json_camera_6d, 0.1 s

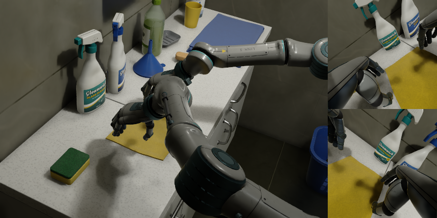R -23 -14 1255, -16 83 54, -91 -33 24, 57, tips 15 12 122, 21 84 123, 4 84 123, -12 85 120, -28 85 106. L -83 63 1112, -8 72 69, 91 33 -24, 57, tips 15 -12 122, 21 -84 123, 4 -84 123, -12 -85 120, -28 -85 105. Camera 1689, 10 -78 -62
{"right": {"position": [-0.023, -0.014, 1.255], "rotation": [-0.378, 0.450, -0.809, -0.912, -0.333, 0.240], "gripper": 0.057, "thumb": [0.015, 0.012, 0.122], "index": [0.021, 0.084, 0.123], "middle": [0.004, 0.084, 0.123], "ring": [-0.012, 0.085, 0.120], "little": [-0.028, 0.085, 0.106]}, "left": {"position": [-0.083, 0.063, 1.112], "rotation": [0.404, -0.614, 0.678, 0.912, 0.333, -0.242], "gripper": 0.057, "thumb": [0.015, -0.012, 0.122], "index": [0.021, -0.084, 0.123], "middle": [0.004, -0.084, 0.123], "ring": [-0.012, -0.085, 0.120], "little": [-0.028, -0.085, 0.105]}}

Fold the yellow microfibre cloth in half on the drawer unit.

{"right": {"position": [-0.023, -0.014, 1.254], "rotation": [-0.378, 0.451, -0.809, -0.911, -0.335, 0.239], "gripper": 0.058, "thumb": [0.015, 0.011, 0.122], "index": [0.021, 0.084, 0.123], "middle": [0.004, 0.084, 0.122], "ring": [-0.012, 0.085, 0.120], "little": [-0.028, 0.085, 0.106]}, "left": {"position": [-0.088, 0.070, 1.135], "rotation": [0.400, -0.621, 0.675, 0.913, 0.334, -0.234], "gripper": 0.057, "thumb": [0.015, -0.011, 0.122], "index": [0.021, -0.084, 0.123], "middle": [0.004, -0.084, 0.123], "ring": [-0.013, -0.085, 0.120], "little": [-0.028, -0.085, 0.106]}}
